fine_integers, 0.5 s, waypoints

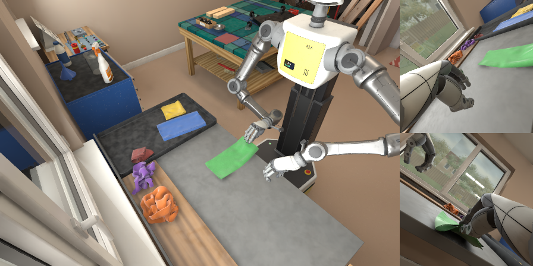R 435 7 51, 79 1 -61, 61 1 79, 0, tips 17 40 135, 25 53 135, 7 53 137, -11 51 131. L 552 275 124, 15 -10 -98, -81 56 -18, 30, tips 15 -28 134, 25 -74 135, 7 -74 135, -11 -74 131. Base. Camera 1138 607 1061, -37 -59 -72, -81 59 -7
43502,664,5092,16696,16853,8229,0,1671,4009,13537,2504,5350,13550,681,5347,13654,-1147,5148,13145,55178,27500,12375,-14175,26991,-2432,3036,1477,-2765,13436,2489,-7418,13539,681,-7424,13535,-1131,-7408,13133,0,0,0

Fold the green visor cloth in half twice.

47029,862,9365,18690,18837,5859,0,1856,5735,12963,2289,4536,13269,623,4733,13377,-1148,5195,13140,55177,27519,12380,-14176,26990,-2429,3081,1495,-2771,13437,2510,-7434,13607,685,-7431,13526,-1127,-7459,13165,-12,-2,0
